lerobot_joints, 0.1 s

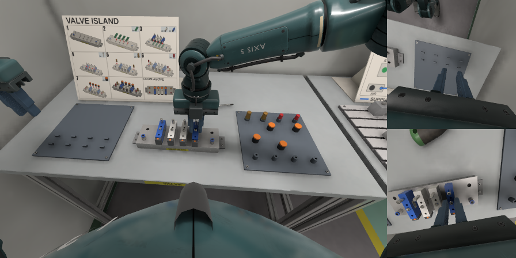R joints 111 11 -116 93 -69 69 75, 439 -7 64, -1 0 -100, -2 -100 0, 15. L joints 104 76 -91 102 -84 102 -158, 415 410 155, 0 0 -100, 7 100 0, 24. Torso joints 357. Base. Head 0 48. Camera 108 0 427, 67 0 -74, 0 -100 0
{"right_j1.pos": 110.6, "right_j2.pos": 11.2, "right_j3.pos": -115.9, "right_j4.pos": 93.0, "right_j5.pos": -69.1, "right_j6.pos": 68.6, "right_j7.pos": 74.5, "right_grip.pos": 13, "left_j1.pos": 104.3, "left_j2.pos": 75.7, "left_j3.pos": -90.9, "left_j4.pos": 101.6, "left_j5.pos": -83.7, "left_j6.pos": 101.7, "left_j7.pos": -157.5, "left_grip.pos": 22, "t1.pos": 357.0, "forward.pos": 0.0, "left.pos": 0.0, "turn_left.pos": 0.0, "pan.pos": 0.0, "tilt.pos": 48.0}

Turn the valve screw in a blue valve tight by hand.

{"right_j1.pos": 108.1, "right_j2.pos": 12.3, "right_j3.pos": -112.9, "right_j4.pos": 93.1, "right_j5.pos": -71.9, "right_j6.pos": 71.1, "right_j7.pos": 47.9, "right_grip.pos": 13, "left_j1.pos": 104.3, "left_j2.pos": 75.7, "left_j3.pos": -90.9, "left_j4.pos": 101.6, "left_j5.pos": -83.7, "left_j6.pos": 101.7, "left_j7.pos": -157.5, "left_grip.pos": 22, "t1.pos": 356.9, "forward.pos": -0.1, "left.pos": 0.2, "turn_left.pos": 0.0, "pan.pos": 0.0, "tilt.pos": 48.0}
